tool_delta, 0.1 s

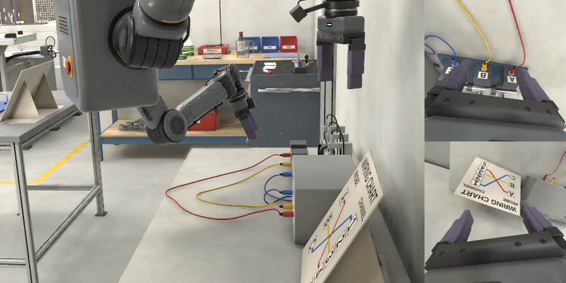R 246 190 1157, 0 100 0, -37 0 93, 94. L 121 491 1939, 38 93 -3, 12 -1 99, 94. Base. Camera 643, -1 26 97, 100 3 0

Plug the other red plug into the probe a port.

R500500500 L514478487501500499500 B500500500
